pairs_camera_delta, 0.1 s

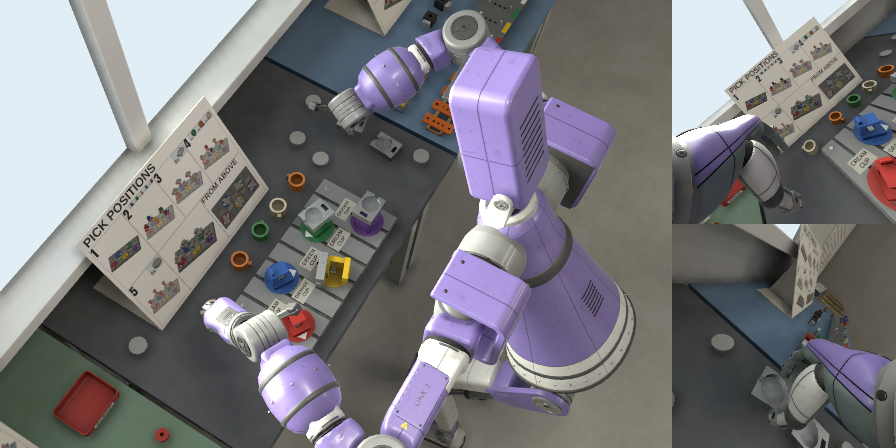R 48 -250 1895, -2 46 89, 37 -82 43, 44, tips 15 18 124, 23 77 125, 6 76 125, -10 41 57. L -199 204 1511, -3 46 89, 75 60 -28, 63, tips 15 -8 125, 23 -86 125, 7 -86 125, -10 -40 66. Base. Camera 1623, 2 -46 -89

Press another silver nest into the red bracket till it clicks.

R: position x=+0 y=-18 z=-40 rotation rx=+0.0 ry=-0.2 rz=-0.4 grip=-15 thumb thumb_x=+3 thumb_y=+34 thumb_z=-10 index index_x=-2 index_y=-18 index_z=-4 middle middle_x=+0 middle_y=-17 middle_z=-5 ring ring_x=+0 ring_y=+0 ring_z=+0 | L: position x=+0 y=+0 z=+0 grip=+1 thumb thumb_x=+0 thumb_y=+0 thumb_z=+0 index index_x=+0 index_y=+0 index_z=+0 middle middle_x=+0 middle_y=-1 middle_z=+0 ring ring_x=+0 ring_y=+0 ring_z=+0
